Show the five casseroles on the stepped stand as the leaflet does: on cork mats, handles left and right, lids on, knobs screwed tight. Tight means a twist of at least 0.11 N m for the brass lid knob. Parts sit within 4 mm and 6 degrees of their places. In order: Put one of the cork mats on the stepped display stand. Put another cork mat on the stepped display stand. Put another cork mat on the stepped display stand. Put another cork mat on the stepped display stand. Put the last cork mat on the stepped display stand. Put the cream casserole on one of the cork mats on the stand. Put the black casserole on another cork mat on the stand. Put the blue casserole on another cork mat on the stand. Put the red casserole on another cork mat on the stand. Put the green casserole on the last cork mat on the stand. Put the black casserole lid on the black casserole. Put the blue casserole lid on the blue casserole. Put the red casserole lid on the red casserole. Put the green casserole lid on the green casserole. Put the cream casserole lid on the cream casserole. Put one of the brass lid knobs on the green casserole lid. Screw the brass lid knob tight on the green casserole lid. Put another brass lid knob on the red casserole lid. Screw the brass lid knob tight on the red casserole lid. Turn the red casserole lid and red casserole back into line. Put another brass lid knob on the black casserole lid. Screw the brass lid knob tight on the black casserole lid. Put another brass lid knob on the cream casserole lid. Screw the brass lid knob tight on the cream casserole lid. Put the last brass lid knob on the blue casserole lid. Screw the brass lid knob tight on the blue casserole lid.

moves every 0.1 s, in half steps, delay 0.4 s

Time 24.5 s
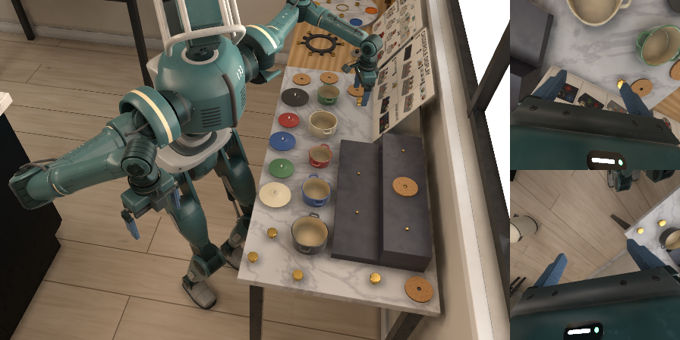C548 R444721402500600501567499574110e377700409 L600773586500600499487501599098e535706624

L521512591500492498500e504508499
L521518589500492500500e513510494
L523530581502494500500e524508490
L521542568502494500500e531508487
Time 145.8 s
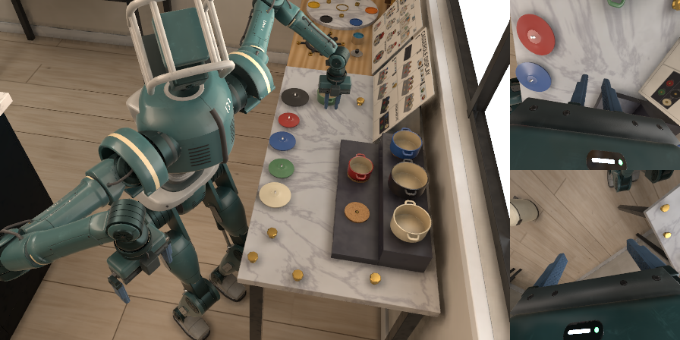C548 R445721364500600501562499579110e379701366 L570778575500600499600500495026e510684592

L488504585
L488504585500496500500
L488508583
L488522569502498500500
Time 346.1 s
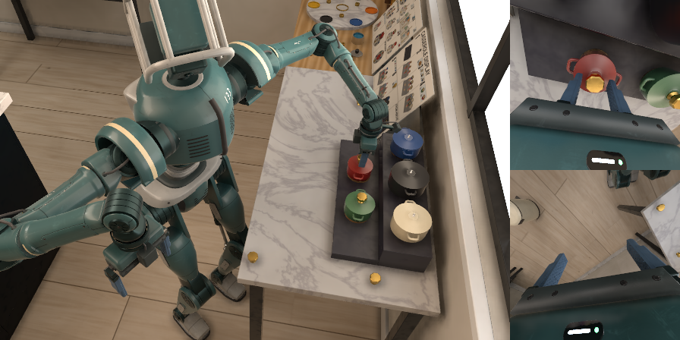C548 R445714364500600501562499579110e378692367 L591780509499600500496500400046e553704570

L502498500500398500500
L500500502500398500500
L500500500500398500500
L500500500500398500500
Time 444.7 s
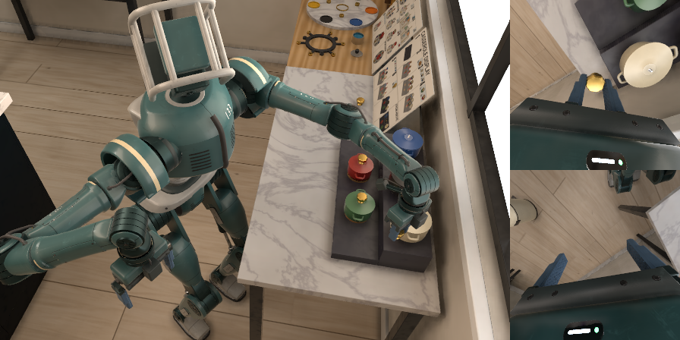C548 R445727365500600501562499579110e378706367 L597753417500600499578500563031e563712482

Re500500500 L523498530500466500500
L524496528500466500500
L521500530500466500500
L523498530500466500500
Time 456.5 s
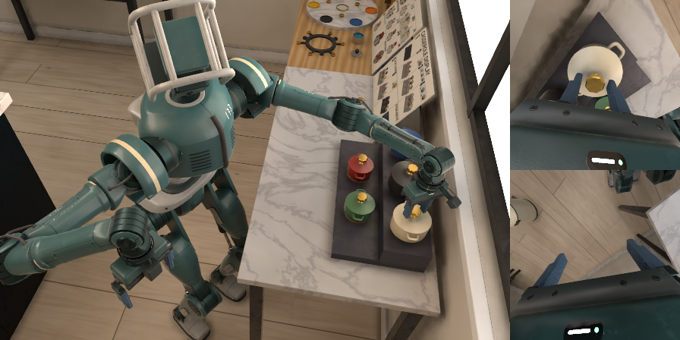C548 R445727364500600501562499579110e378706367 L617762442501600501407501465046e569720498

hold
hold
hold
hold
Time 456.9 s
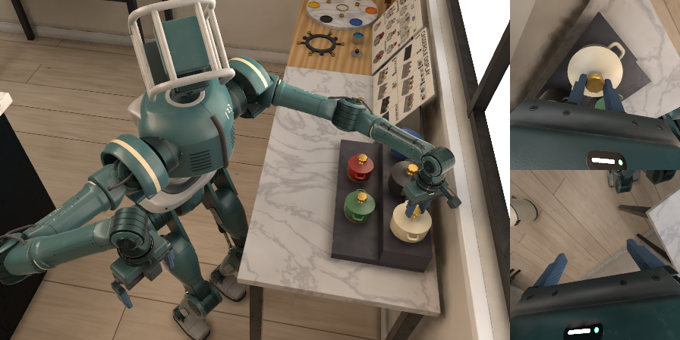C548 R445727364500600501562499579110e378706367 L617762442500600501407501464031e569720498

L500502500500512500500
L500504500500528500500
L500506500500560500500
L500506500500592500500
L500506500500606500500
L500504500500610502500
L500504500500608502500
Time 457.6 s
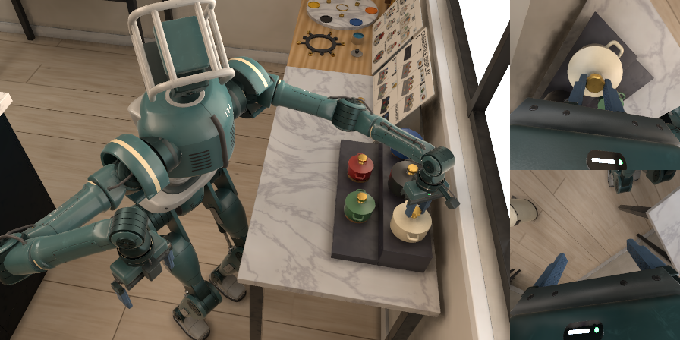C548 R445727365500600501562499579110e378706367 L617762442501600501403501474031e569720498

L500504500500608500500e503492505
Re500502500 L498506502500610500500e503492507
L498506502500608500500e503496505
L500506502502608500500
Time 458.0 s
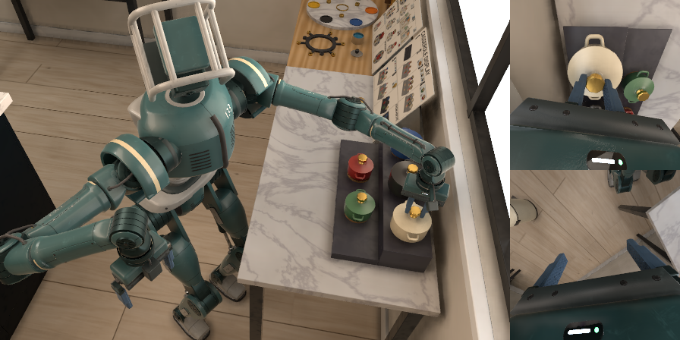C548 R445727365500600501562499579110e378706367 L617762441501600500411501546031e569720498

L500506500502610500500
L500506500502610500500
L498506502500610500500
L500506502500608500500
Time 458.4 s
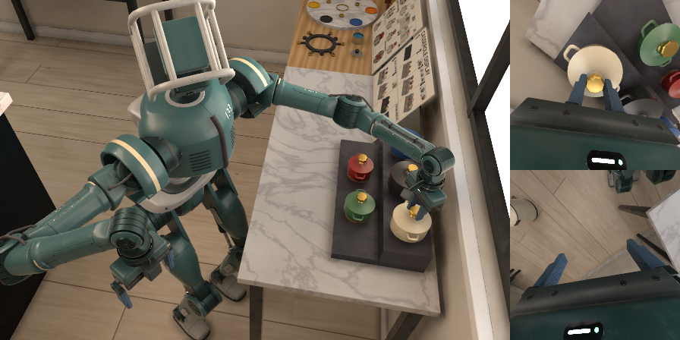C548 R445727364500600501562499579110e378706367 L617762440501600499473501596031e570718500

L500506500502608500500
L500506502502610500500e502492500
L500506502500608500500e503492505
Re500498500 L502506502500608500500e502496502
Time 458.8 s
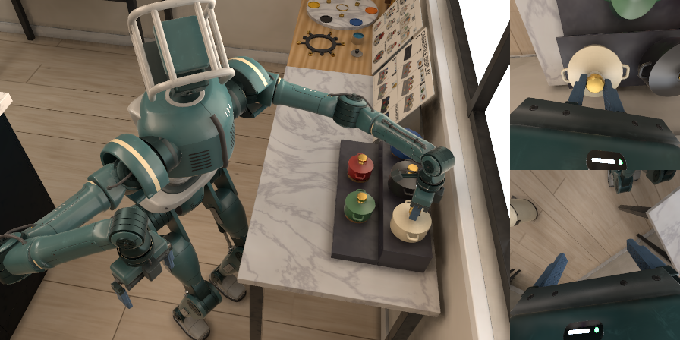C548 R445727364500600501562499579110e378706367 L616762440501600499552501585031e570718500

L502506502502610500500e500498500
Re500504500 L502506500500610500500e500498500
L502506500500608500500
L500506502500608498500
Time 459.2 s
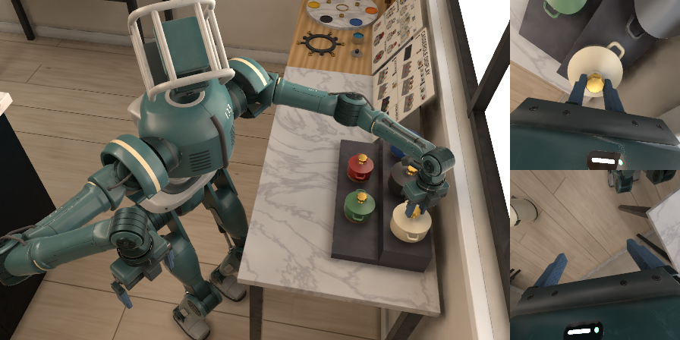C548 R445727364500600501562499579110e378706367 L615762440500600499598501521031e570716500

L500506502500608498500
L502506502500610500500
L502506500500608500500
L500506500500610500500
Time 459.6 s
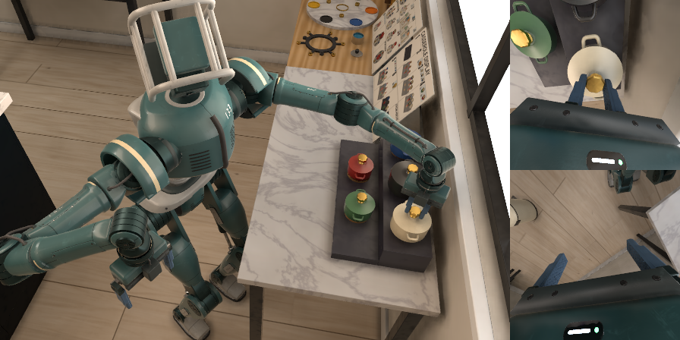C548 R445727365500600501562499579110e378706367 L615762441499600500582501442031e570715499

L500506500500604500500e501494504
Re500500500 L500506500500570500500
L502506500500534500500
L502506500500514500500
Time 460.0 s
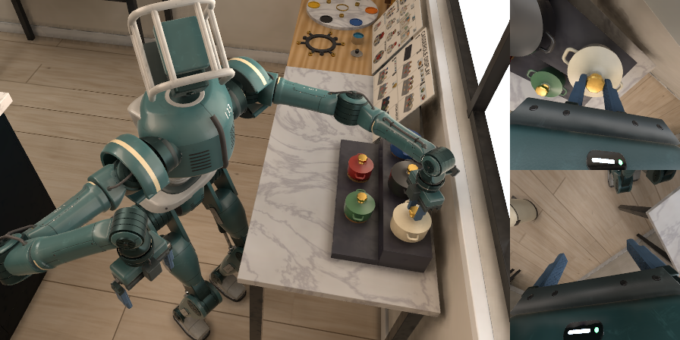C548 R445727365500600501562499579110e378706367 L615762442499600500514500401031e570715500

hold
hold
L502504500500500500515
L502500500
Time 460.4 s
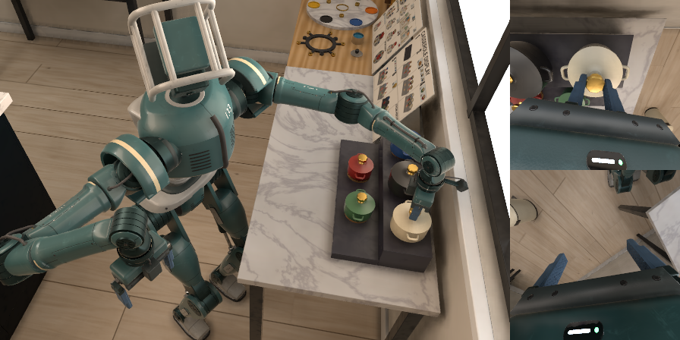C548 R445727365500600501562499579110e378706367 L616762442500600501461501408031e570714500

L502500500500496500500
L500498500500486500500
L500498500500452500500
L500500500500416500500
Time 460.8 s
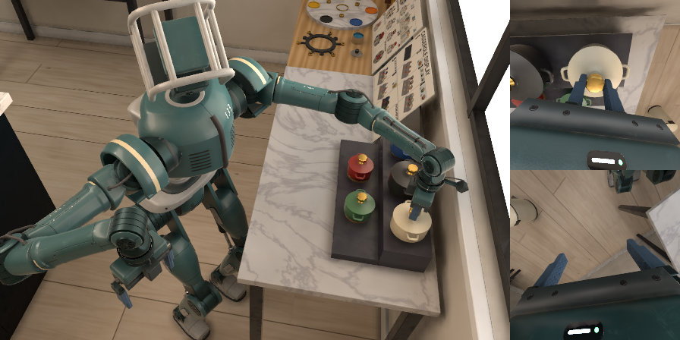C548 R445727365500600501562499579110e378706367 L616762442499600501459501409032e570714500

L498500500500402500500
L498500498500398500500
L500500500500398500500
L500500500500398500500
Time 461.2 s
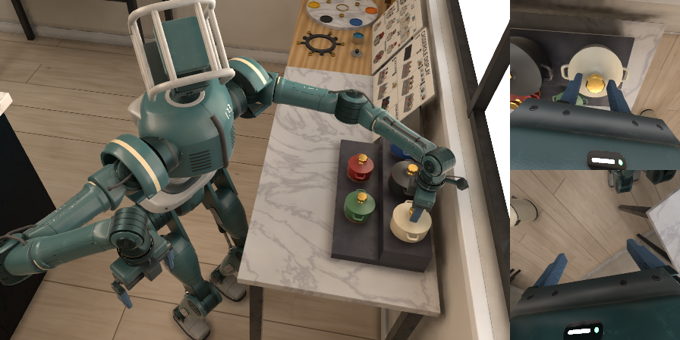C548 R445727364500600501562499579110e378706367 L616762442499600501475501403046e570714500

L500500500500398500500e500500502
Re500498500 L500500500500400500500e500498502
L500500502500398500500
L500500500500396500500
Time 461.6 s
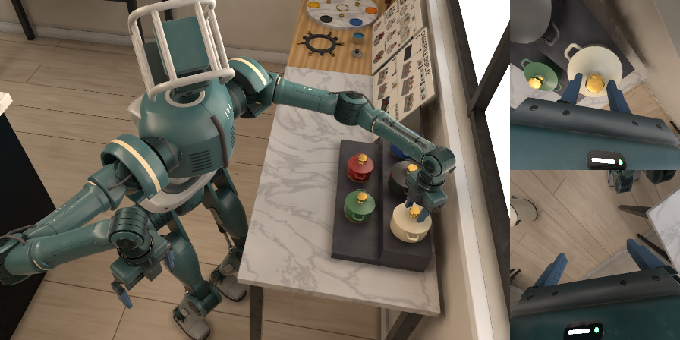C548 R445727364500600501562499579110e378706367 L615762441499600500548501412046e570716500

L500500500500398500500
L500500498500398500500
L500502500500398500500e501498496
Re500502500 L500502500500398500500e500498498
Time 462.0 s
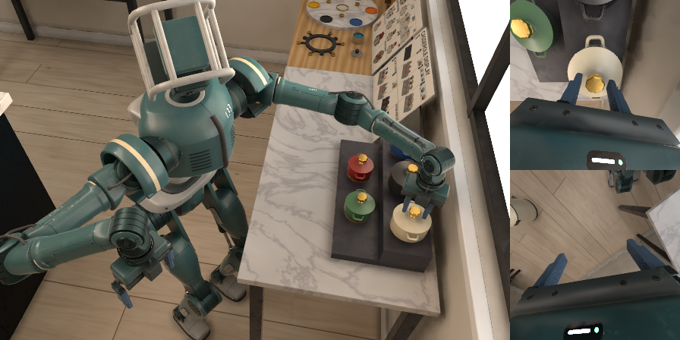C548 R445727365500600501562499579110e378706367 L615762441499600499596500471046e570716500

L500500502500398500500e502502498
Re505510497 L500500500500400502500e500504498
L500498500500398500500
L500500500500398500500
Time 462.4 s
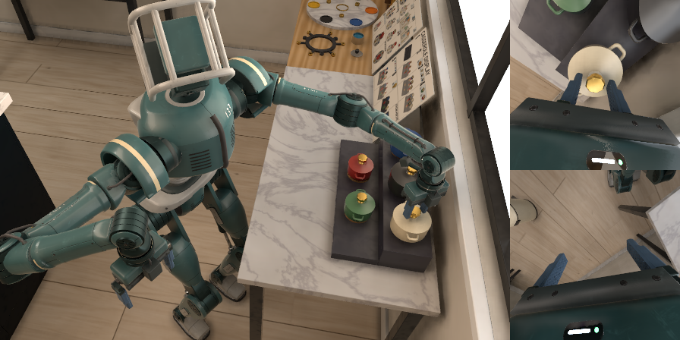C548 R445727364500600501562499579110e377705367 L615762440500600499589500546046e570717499

L500502500500398500500
L500500500500398500500
L500500500500398500500
L502500500500400500500e500500500
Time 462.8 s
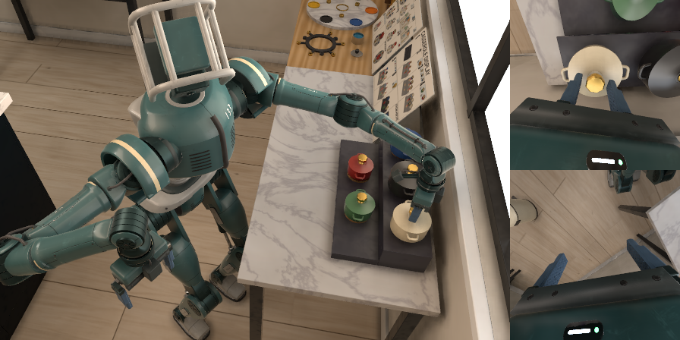C548 R445727364500600501562499579110e378706367 L616762440501600499532500595046e570717499

Re500500500 L500500500500400500500e500500502
L500498500500398500500e500502500
R500500500 L500500500500398500500
L500502500500398500500
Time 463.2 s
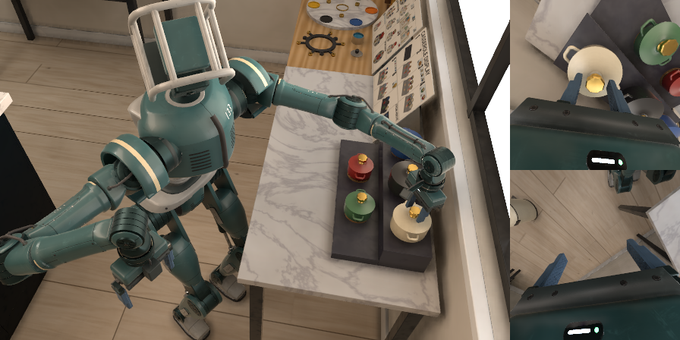C548 R445727365500600501562499579110e378706367 L617762440501600500457500590046e569719499

L500500498500400500500
L500500500500404500500
L500500500500434500500
L500500500500466500500
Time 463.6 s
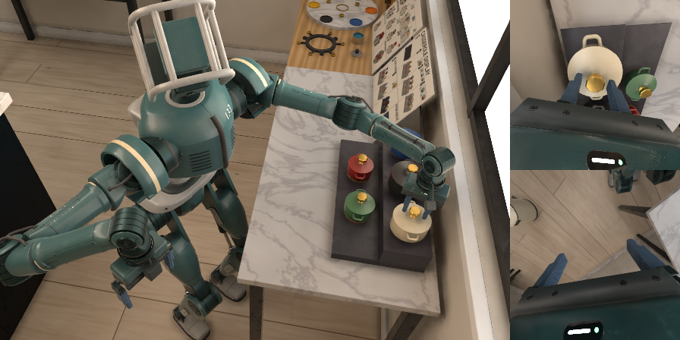C548 R445727365500600501562499579110e378707366 L617762441500600501406500534046e569719498

L498500500500488500500
L500500500
L502498500500500500500
hold
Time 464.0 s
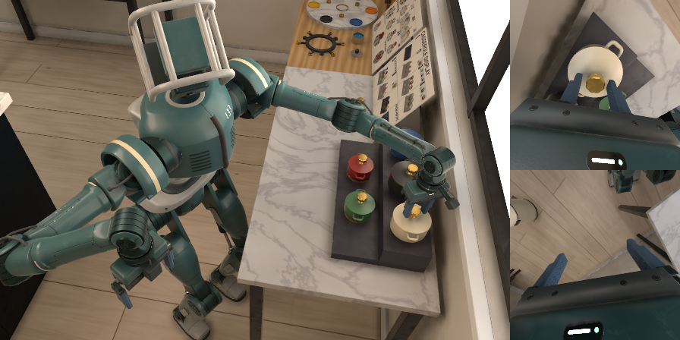C548 R445727364500600501562499579110e378707366 L617762441500600501405500470046e569721498

L500500500
hold
L500500500500500500460
L500500500500500500460
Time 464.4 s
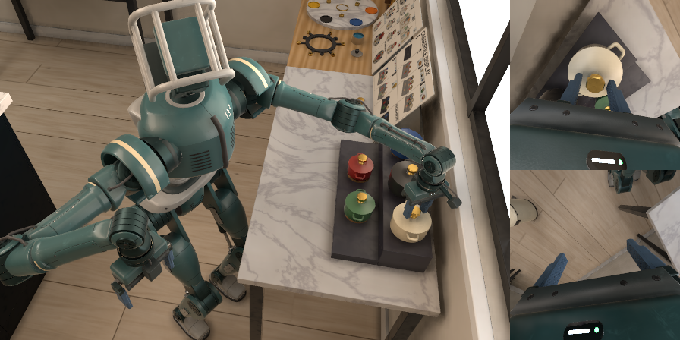C548 R445727364500600501562499579110e378707366 L617762441500600501407500464046e569721497

L500500500500500500460
L500500500500500500463
hold
hold
hold
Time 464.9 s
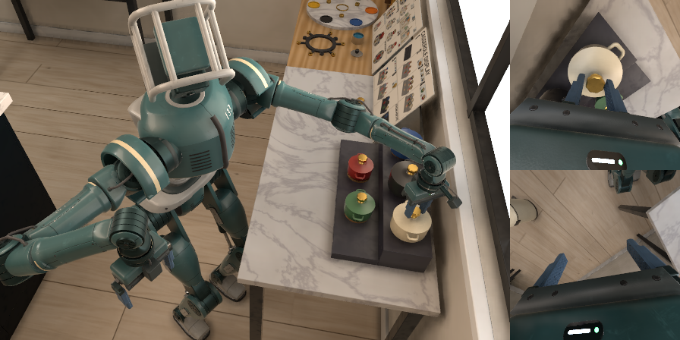C548 R445727364500600501562499579110e378707366 L617762441500600501407500464033e569721497

hold
L500502500500512500500
L500504500500528500500
L500506500500560500500e501494506
L500506500500592500500e503490507
L500506500500606500500
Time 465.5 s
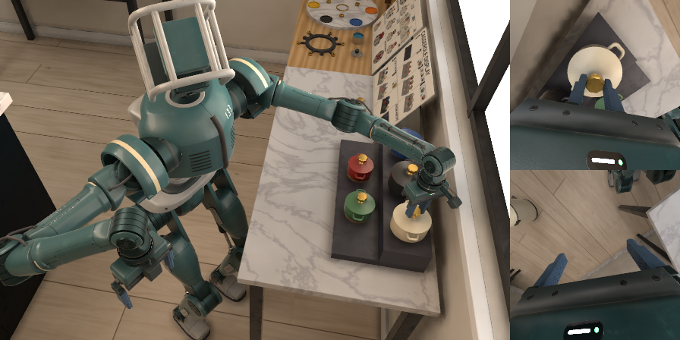C548 R445727364500600501562499579110e378707366 L617762441500600501406500465031e569721497

L500506500500608500500
L500506500500610500500
L502508500500608500500
L502508500500610500500
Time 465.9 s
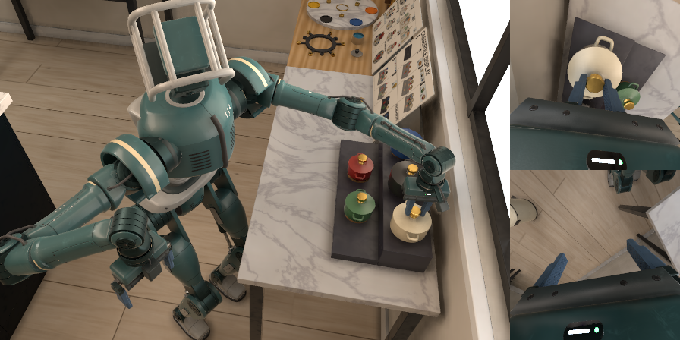C548 R445727364500600501562499579110e378706367 L617762441500600500401500517031e569719498

L502508500500610500500
L502508500500610500500e501492504
Re500498500 L502508500500608500500
L502508500500608500500
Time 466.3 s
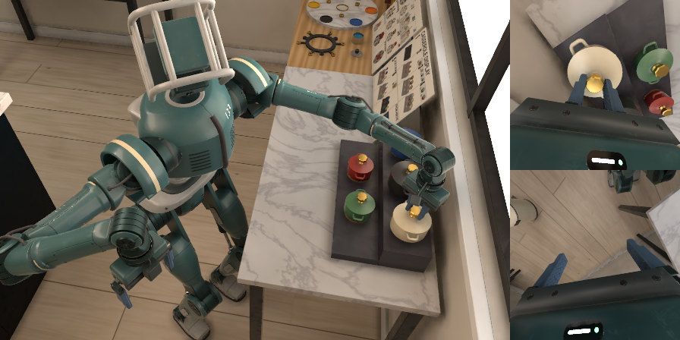C548 R445727364500600501562499579110e378706367 L617762440501600500445500584031e569719498

L502508500500608500500
L502508500500610500500
L502508500500610500500
L502508498500610500500e502494502
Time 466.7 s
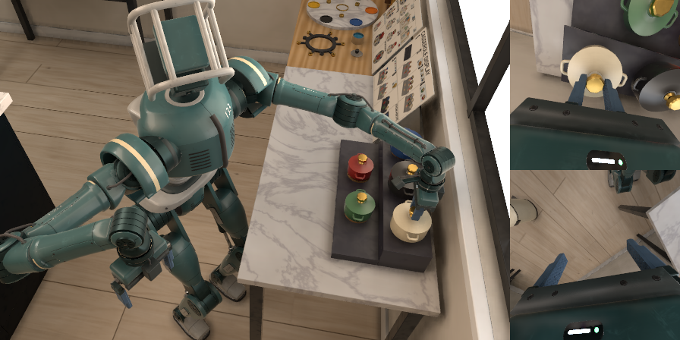C548 R445728365500600501562499579110e378705367 L616762440500600499523500597031e569717499

Re500500500 L500508498500610500500e502494502
L500508500500608500500e501498504
L500508500500608500500e501498504
L500508500500610500500
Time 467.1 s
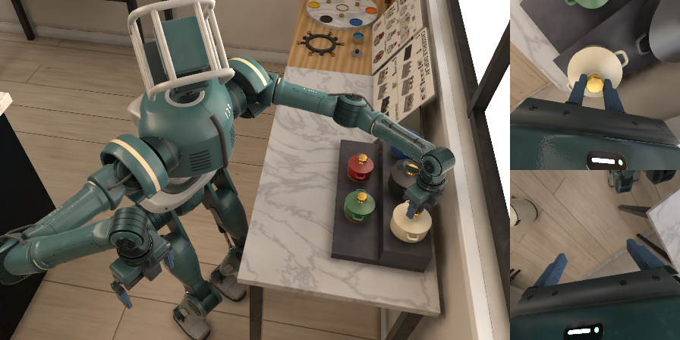C548 R445727365500600501562499579110e378706367 L615762440500600499587500549031e570717499

L500508500500610500500
L500506500500610500500
L500506500500610500500
L500508500500608500500
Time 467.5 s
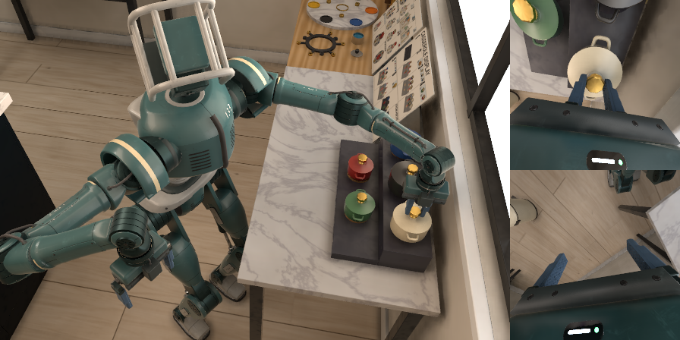C548 R445727365500600501562499579110e378706367 L615762441500600499595500470031e570716500

L500508500500608500500
L500508502502610500500e500494502
Re500500500 L500508502502604500500
L500508502500570500500
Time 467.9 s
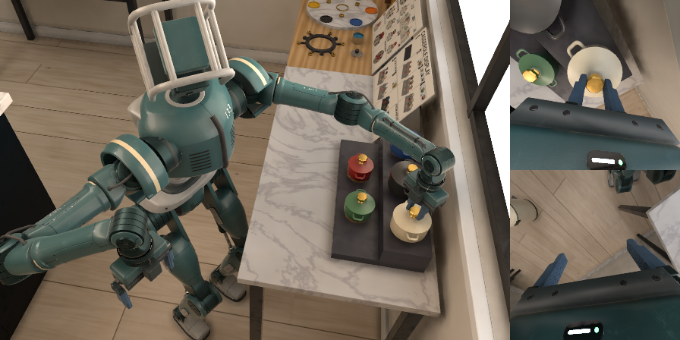C548 R445727364500600501562499579110e378706367 L615762441499600500543500410031e570716500

L500508502500536500500
L498508502502516500500
hold
hold
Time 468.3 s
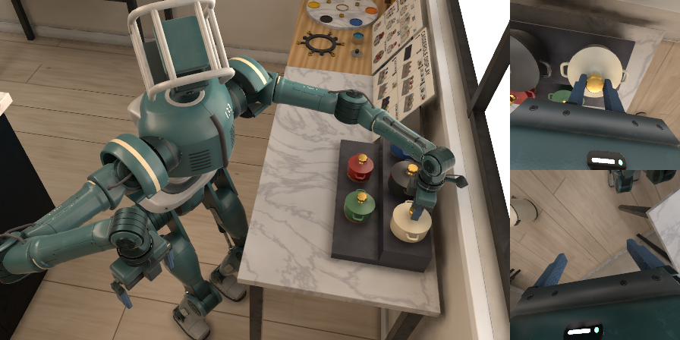C548 R445728365500600501562499579110e378705367 L616762442500600500469500405031e570715500

L500506502500500502515
L500504502
L500502502502496500500
L498502502502486500500
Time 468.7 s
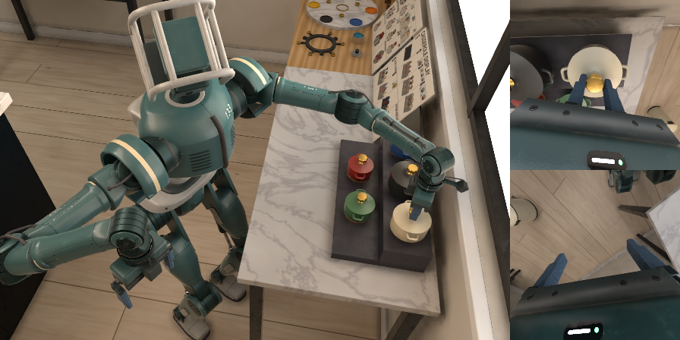C548 R445727364500600501562499579110e378706367 L616762442500600500459500409031e570715500

L500502502500452500500
L500502502500416500500
L500500500500400500500e500498498
Re500500500 L498500498500400500500e499496496
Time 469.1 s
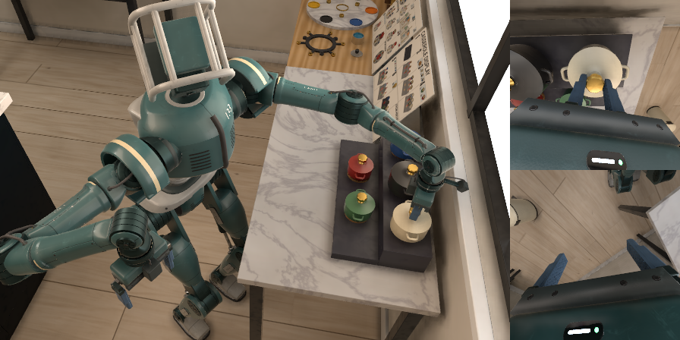C548 R445727364500600501562499579110e378706367 L616762442500600501461500408031e570715500

L500500498500398500500e499500496
Re502504498 L500502498500398500500e499504496
L500500500500398500500e500502498
Re502504498 L502500500500400500500e500502498
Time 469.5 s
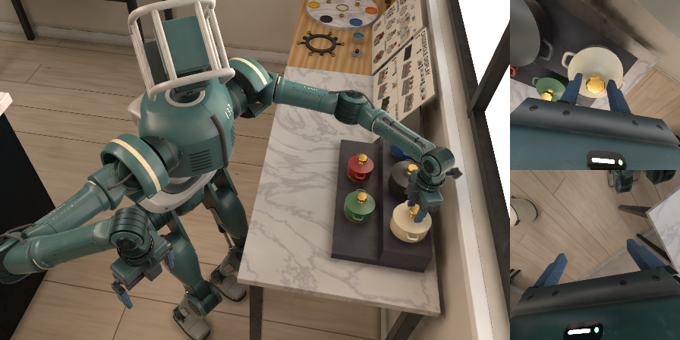C548 R445727364500600501562499579110e378705367 L615762442500600500522500402046e570715500

L502498500500400500500
L500500500500398500500
L500502500500400500500
L500500500500398500500
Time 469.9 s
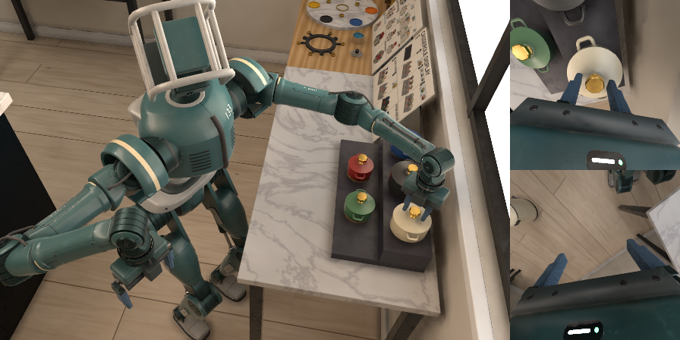C548 R445728364500600501562499579110e378707366 L615763441500600500583500445046e570716500

L498500502500398500500
L498502502500398500500e501500504
Re500500500 L500502500500398500500
L500498500498398500500
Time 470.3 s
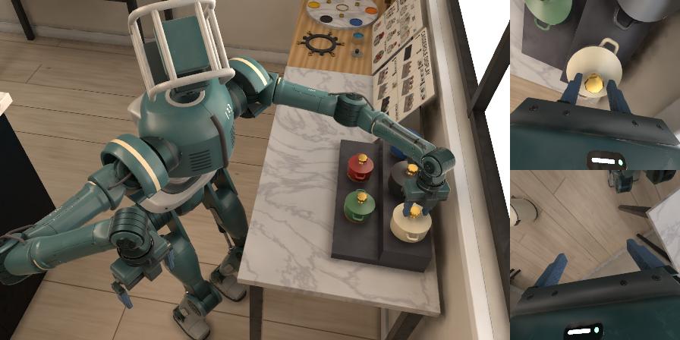C548 R445727364500600501562499579110e378706367 L616763440500600500598500518046e570716499

L498498500498398500500
L500502502500398500500
L500500500500400500500
L500500500500398500500
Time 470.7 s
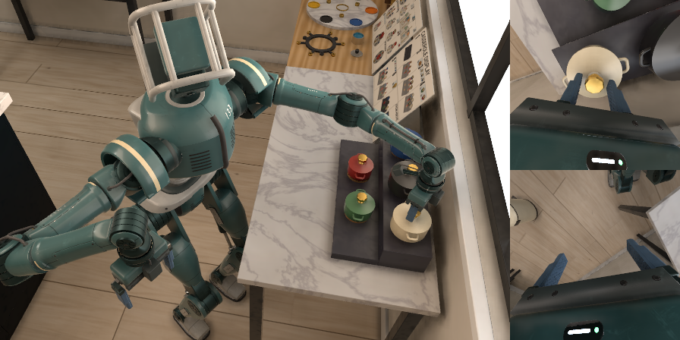C548 R445727364500600501562499579110e378707366 L616763440500600500558500582046e570717499

L500498500500398500500
L500500500500398500500
L500500500500400500500e500502500
Re500500500 L500500500500400500500e500500502
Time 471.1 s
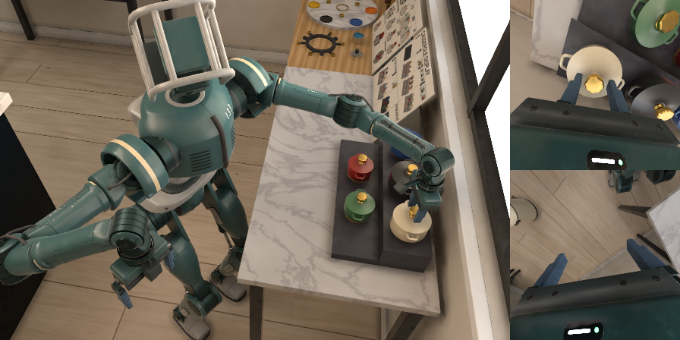C548 R445727364500600501562499579110e378706367 L616763440501600500484501599046e570718500

L500500500500398500500e498502500
Re498494502 L498502500500398500500e498506500
L500502500500398500500e498506500
L502498500500404500500
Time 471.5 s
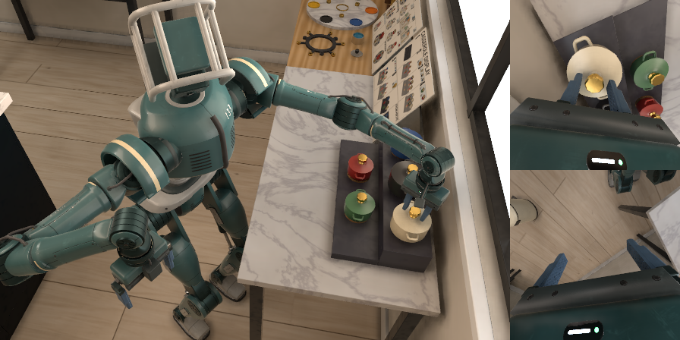C548 R445728364500600501562499579110e378707366 L617763441501600500420500560046e569719499

L500498498500436500500
L498502498500466500500
hold
L500500500500496500500
